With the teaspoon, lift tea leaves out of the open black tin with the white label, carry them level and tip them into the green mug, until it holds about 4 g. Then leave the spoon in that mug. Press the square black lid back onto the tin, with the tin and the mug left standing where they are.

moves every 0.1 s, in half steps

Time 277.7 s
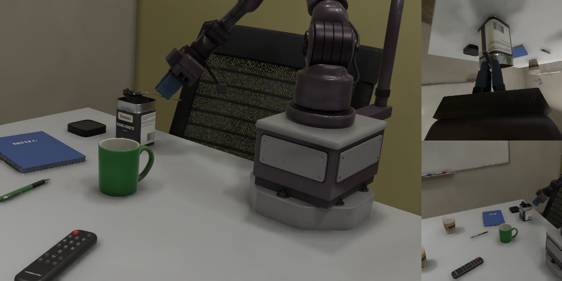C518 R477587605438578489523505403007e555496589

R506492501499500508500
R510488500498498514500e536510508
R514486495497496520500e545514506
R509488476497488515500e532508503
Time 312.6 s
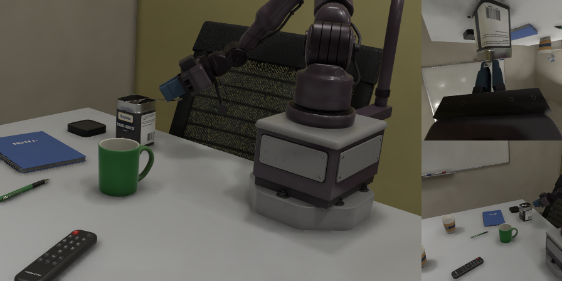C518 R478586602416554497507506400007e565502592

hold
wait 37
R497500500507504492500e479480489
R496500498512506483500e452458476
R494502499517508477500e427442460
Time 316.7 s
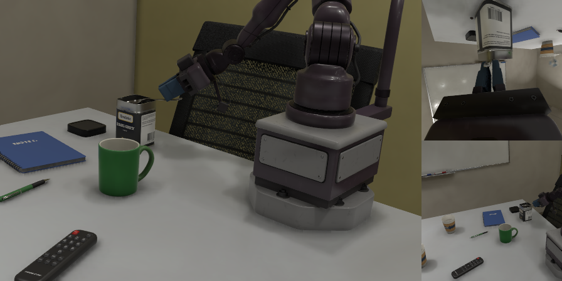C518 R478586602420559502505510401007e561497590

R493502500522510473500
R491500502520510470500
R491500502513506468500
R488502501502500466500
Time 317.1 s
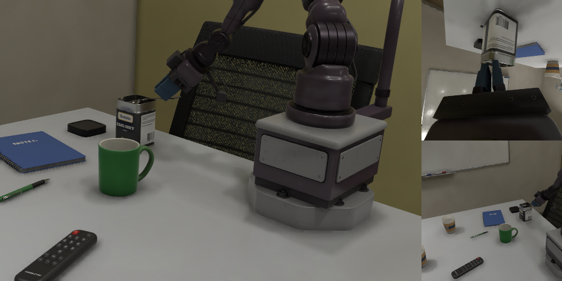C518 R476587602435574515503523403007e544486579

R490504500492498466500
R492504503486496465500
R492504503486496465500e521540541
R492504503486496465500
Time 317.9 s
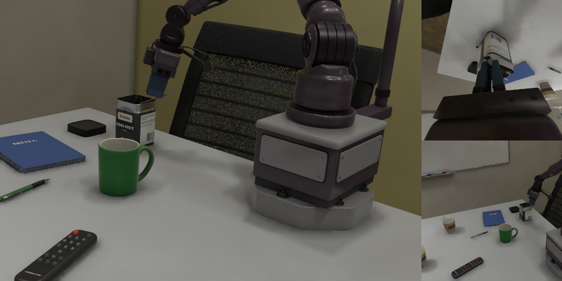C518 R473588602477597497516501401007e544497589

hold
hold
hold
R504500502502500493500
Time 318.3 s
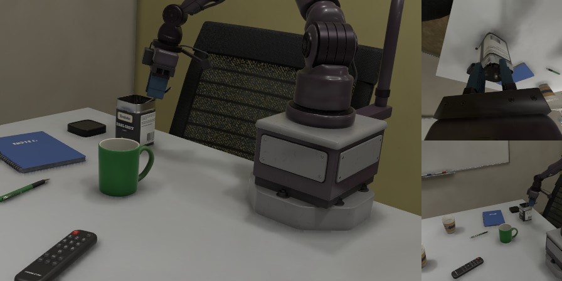C518 R473588602479598496516500401030e543498589

R507500502504500482500
R510500503504500472500
R512498503506500465500
R514498502508500461500
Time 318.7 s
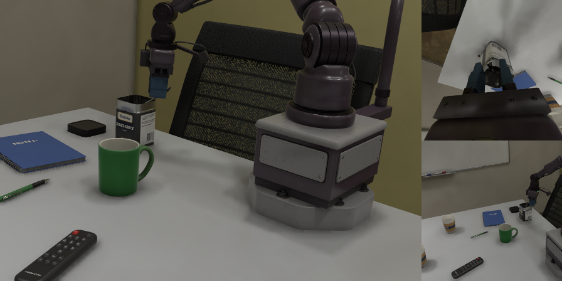C518 R475588603499600499516500401030e536498587

R514496502508500461500
R515496503505500461500
R515496503507500460500
R514496502507500460500
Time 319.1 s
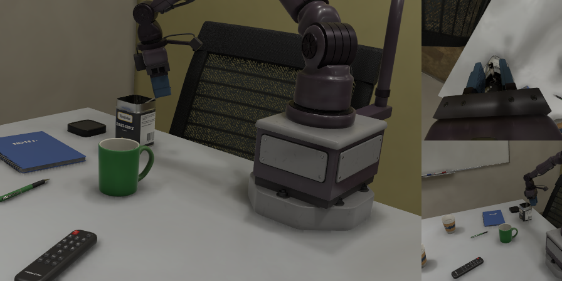C518 R478587603528596505516500401030e526500584

R512496503507500462500
R511498502505500471500
R508498501504500479500
R504498502503500488500
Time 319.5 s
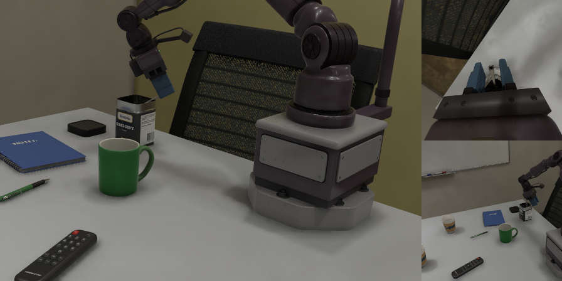C518 R480586603549587508516500401030e518504582

hold
hold
hold
hold
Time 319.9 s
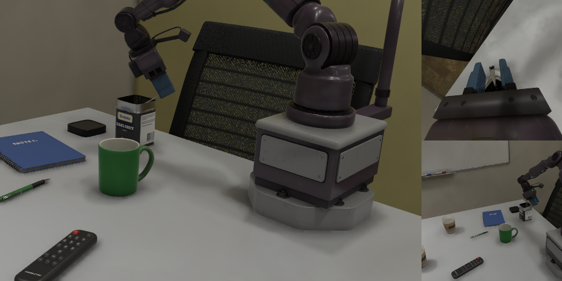C518 R481586604551586509516500401030e517505581

hold
hold
hold
hold
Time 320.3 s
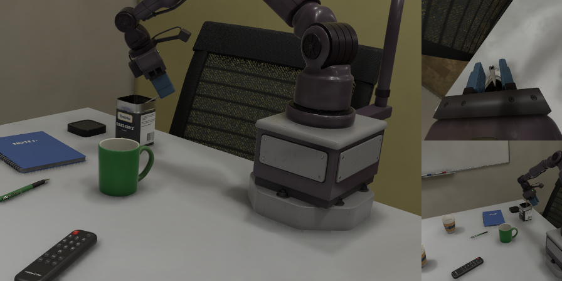C518 R481586604551586509516500401030e517505581

hold
hold
hold
hold
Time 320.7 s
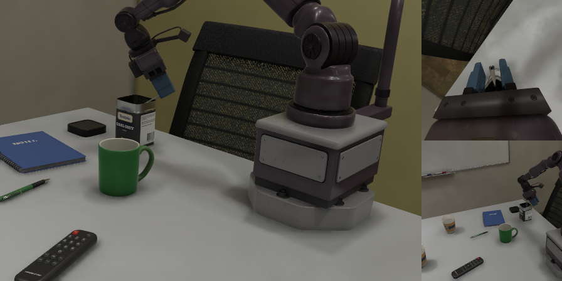C518 R481586604551586509516500401030e517505581

hold
hold
hold
hold
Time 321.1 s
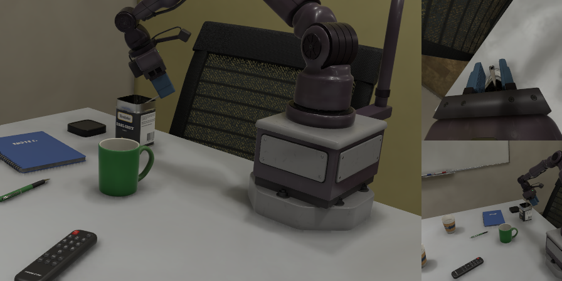C518 R481586604551586509516500401030e517505581

hold
hold
hold
hold
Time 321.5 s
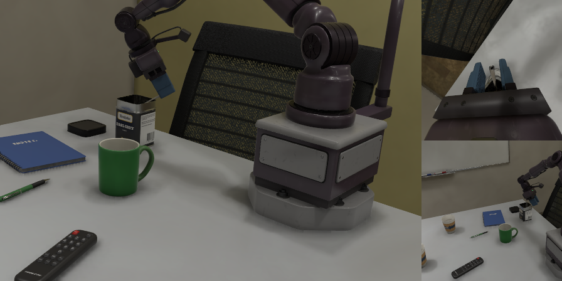C518 R481586604551586509516500401030e517505581

hold
hold
hold
hold
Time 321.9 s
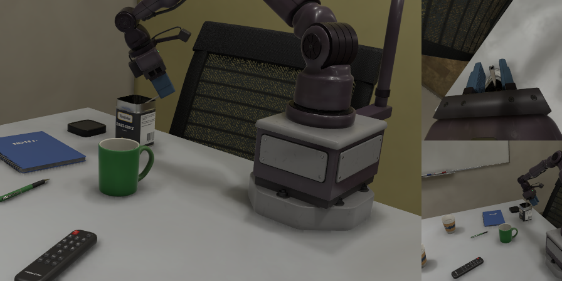C518 R481586604551586509516500401030e517505581

hold
hold
hold
hold
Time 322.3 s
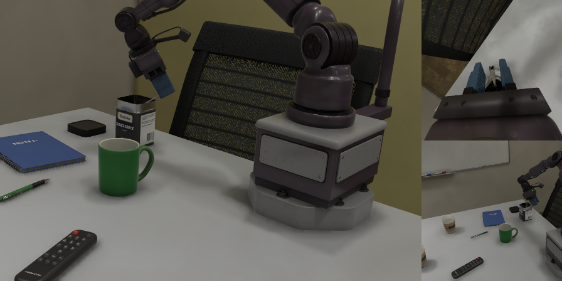C518 R481586604551586509516500401030e517505581

hold
hold
hold
hold
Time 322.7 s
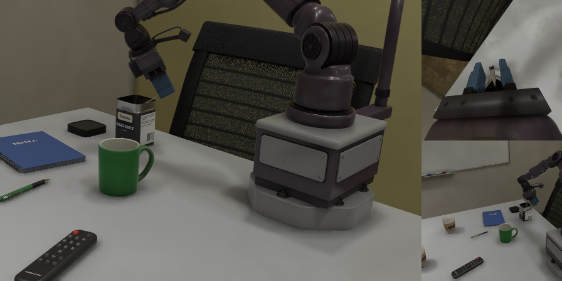C518 R481586604551586509516500401030e517505581

hold
hold
hold
hold
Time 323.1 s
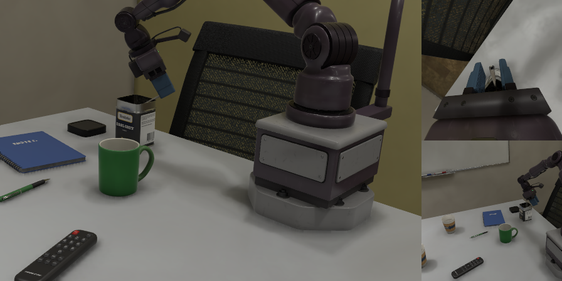C518 R481586604551586509516500401030e517505581

hold
hold
hold
hold
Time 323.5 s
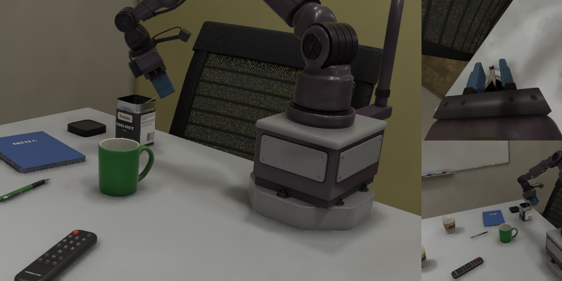C518 R481586604551586509516500401030e517505581

hold
hold
hold
hold
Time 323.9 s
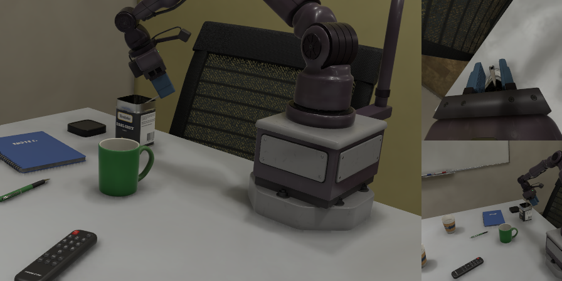C518 R481586604551586509516500401030e517505581

hold
hold
hold
hold
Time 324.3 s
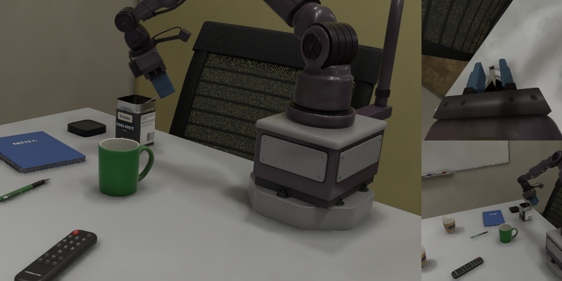C518 R481586604551586509516500401030e517505581

hold
hold
hold
hold
hold
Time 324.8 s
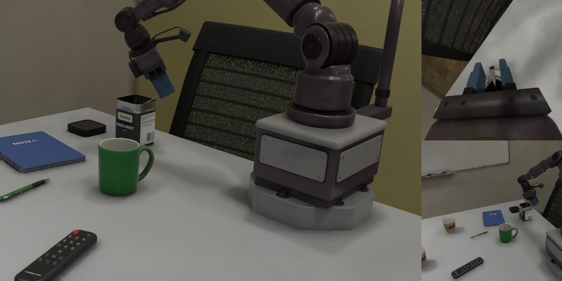C518 R481586604551586509516500401030e517505581

hold
hold
hold
hold
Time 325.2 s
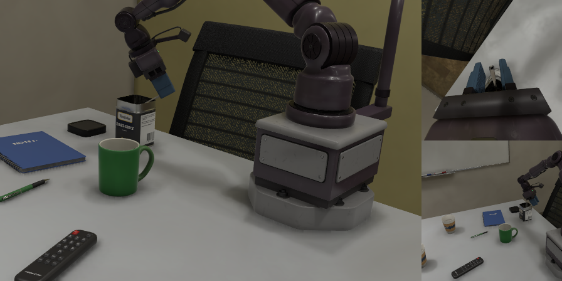C518 R481586604551586509516500401030e517505581

hold
hold
hold
hold
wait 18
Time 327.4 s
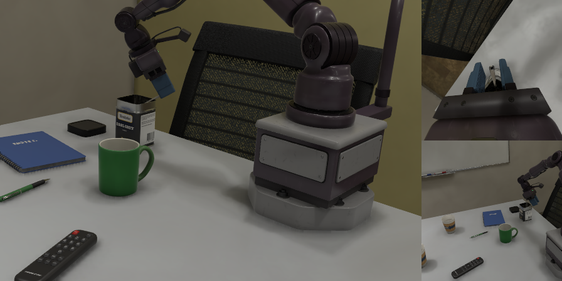C518 R481586604551586509516500401030e517505581

hold
hold
hold
hold
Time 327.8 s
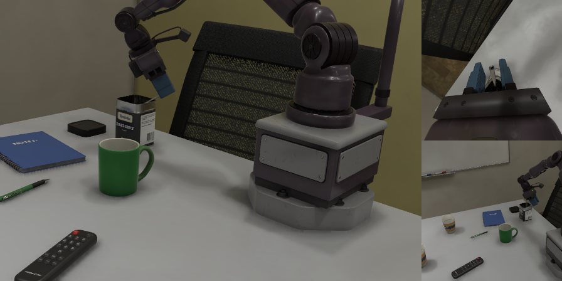C518 R481586604551586509516500401030e517505581

hold
hold
hold
hold
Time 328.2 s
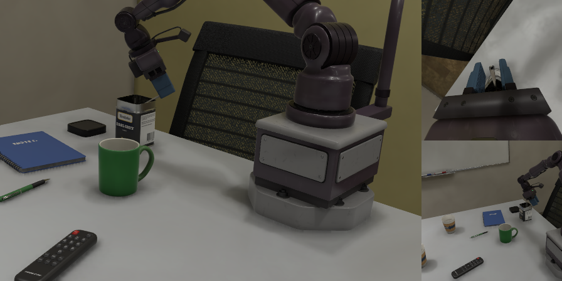C518 R481586604551586509516500401030e517505581

hold
hold
hold
hold
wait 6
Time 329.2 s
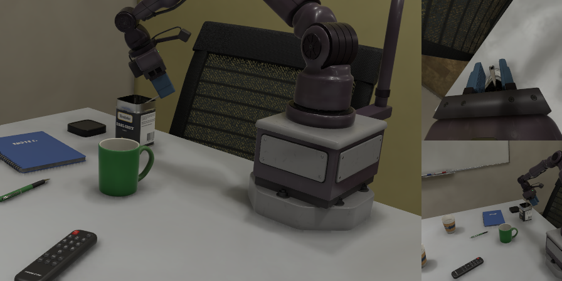C518 R481586604551586509516500401030e517505581

hold
hold
hold
hold
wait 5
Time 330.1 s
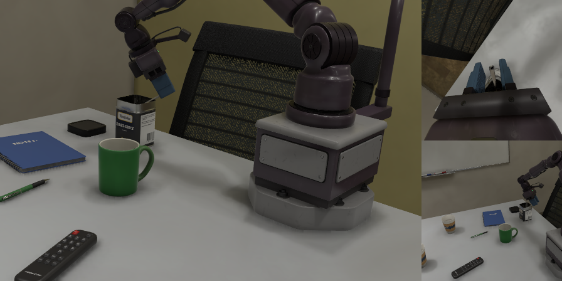C518 R481586604551586509516500401030e517505581

hold
hold
hold
hold
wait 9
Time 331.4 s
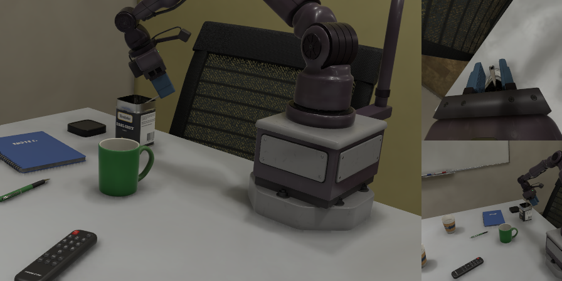C518 R481586604551586509516500401030e517505581

hold
hold
hold
hold
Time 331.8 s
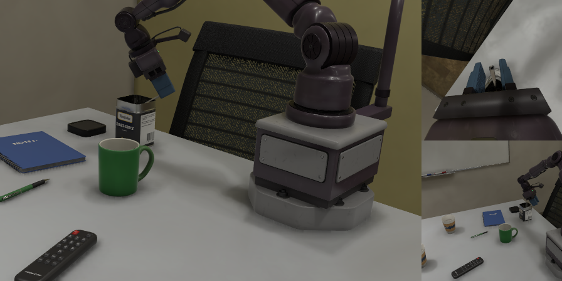C518 R481586604551586509516500401030e517505581

hold
hold
hold
hold
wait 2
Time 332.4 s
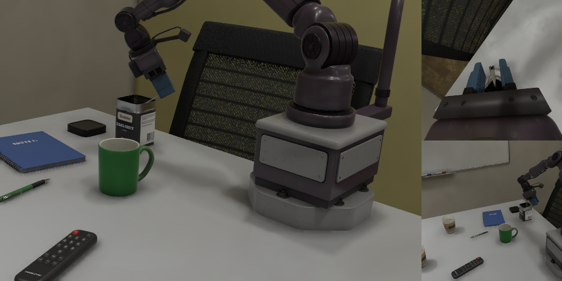C518 R481586604551586509516500401030e517505581

hold
hold
hold
R500502500503498500497
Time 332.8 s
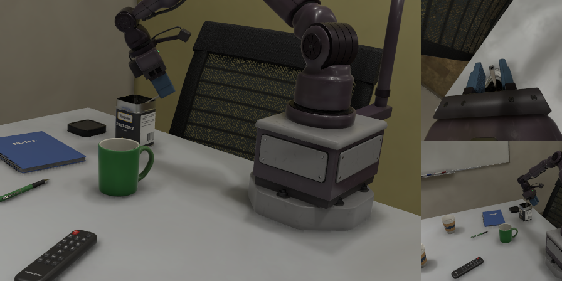C518 R481586604551586509516501401030e517505581

R500504500510498503500
R501504502518496504497
R501504502521494504495
R501504502518494504500e500490493
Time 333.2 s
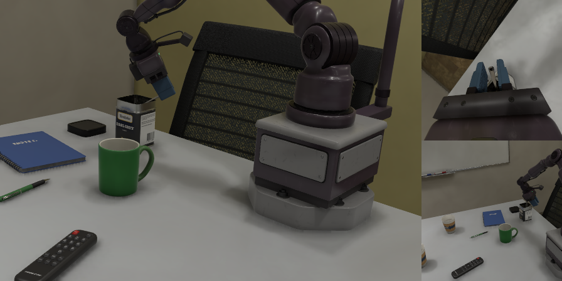C518 R481587604548585521520513403022e517502579

R501504502514496502500
hold
hold
hold
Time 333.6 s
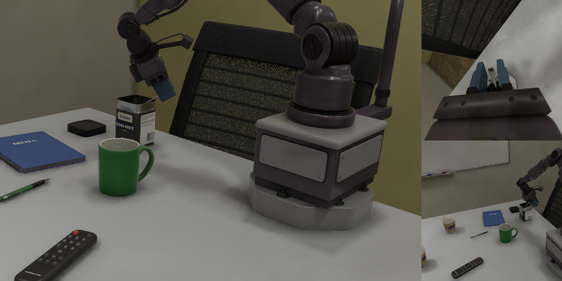C518 R481587604547584526521518404022e517501579

R499500498500500500478
hold
R500500500
hold
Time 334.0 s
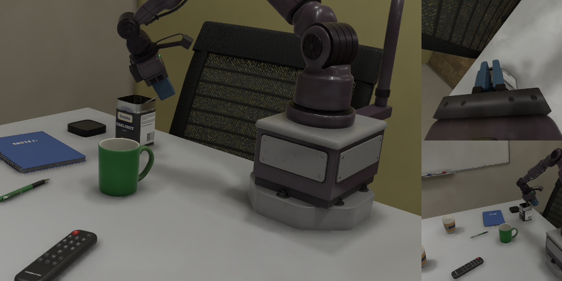C518 R481587604547584526521518404008e517501579

R500494500499500496500
R500484500498500487500
R497476500496500478500
R496468501494502469500
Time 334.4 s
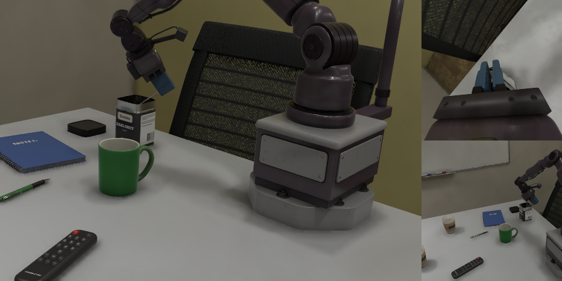C518 R480583604557579524523513403008e515503578

R494462502493502465500
R494464502493502465500
R493468500494502469500
R493476500495500474500
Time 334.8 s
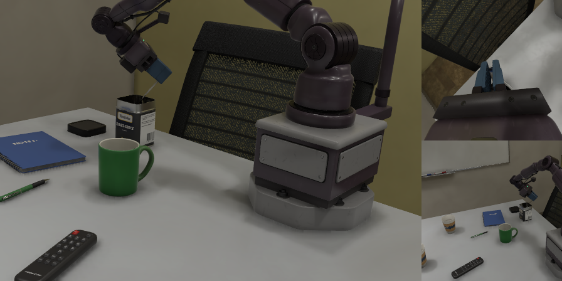C518 R479576604575564519523502403008e507510576

R494484499497500482500
R497494500498500491500
hold
hold
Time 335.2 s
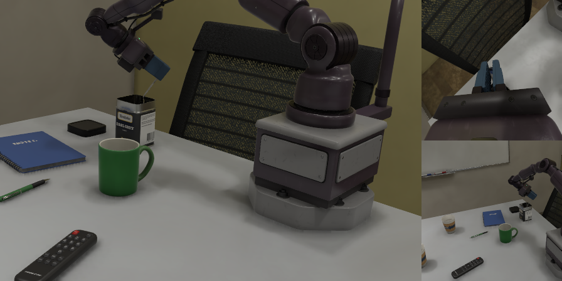C518 R478575604579559518523500403008e505513575

hold
hold
hold
hold
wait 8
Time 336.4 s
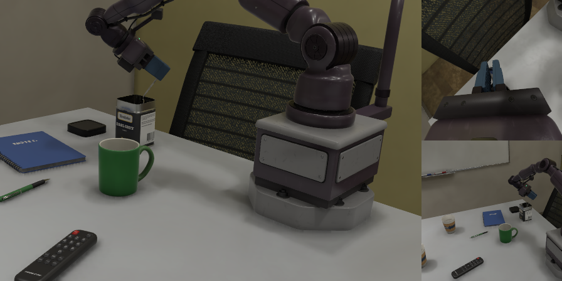C518 R478575604579559519523500403008e505513575

hold
hold
hold
hold
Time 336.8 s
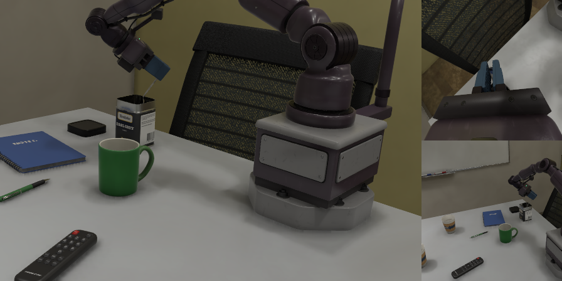C518 R478575604579559519523500403008e505513575

hold
hold
hold
hold
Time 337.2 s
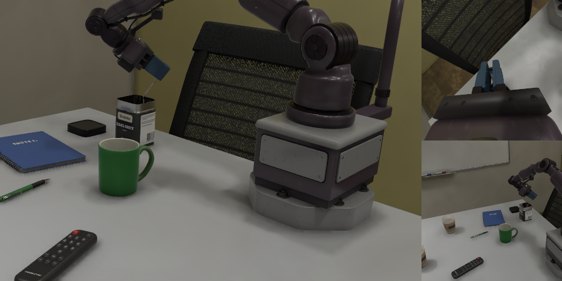C518 R478575604579559519523500403008e505513575

hold
hold
hold
hold
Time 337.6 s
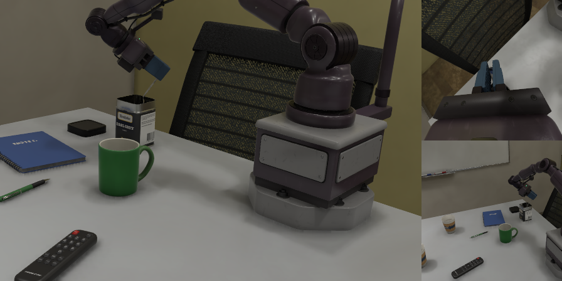C518 R478575604579559519523500403008e505513575

hold
hold
hold
hold
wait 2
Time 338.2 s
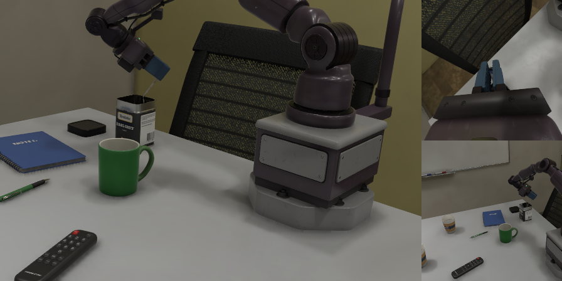C518 R478575604579559519523500403008e505513575

hold
hold
hold
hold
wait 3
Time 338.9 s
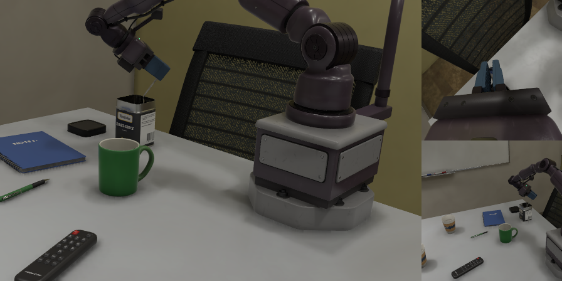C518 R478575604579559519523500403008e505513575

hold
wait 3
R497510500
R497520500
R494528499
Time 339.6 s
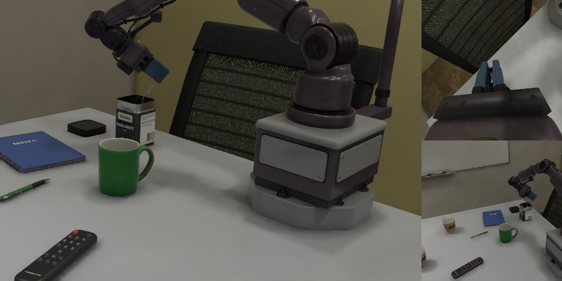C518 R478577604579559518523500403008e504514575

R493530498500500503500
R493530498499500506500
R494526499498500511500
R494520499497500515500
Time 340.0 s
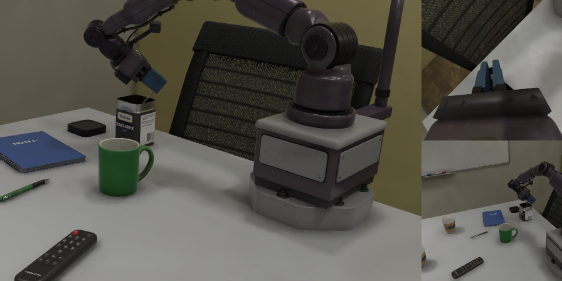C518 R477583604576562518523500403008e503517575

R494516499495500516500
R498512501494500522500
R507510502492500529500
R511506502493500533500
